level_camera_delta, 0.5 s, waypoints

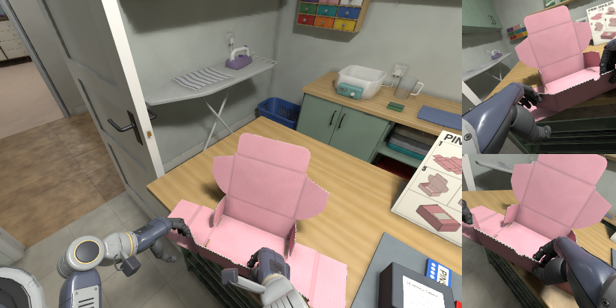R 56 586 225, -28 95 14, 35 -3 93, 0, tips 16 40 124, 27 52 125, 4 52 125, -13 51 121, -27 49 109. L -144 583 296, 45 89 4, -41 25 -88, 54, tips 15 -12 125, 21 -80 126, 4 -81 125, -13 -82 122, -27 -84 109. Base. Head 14 40. Camera 1489, 0 65 76, 100 0 0

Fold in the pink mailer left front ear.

R498506500499500500500t501534482i492484491m501491496r501496499l500499500 L550496499483502498507t500501500i501496500m500499500r500498500l500499500 B500500500
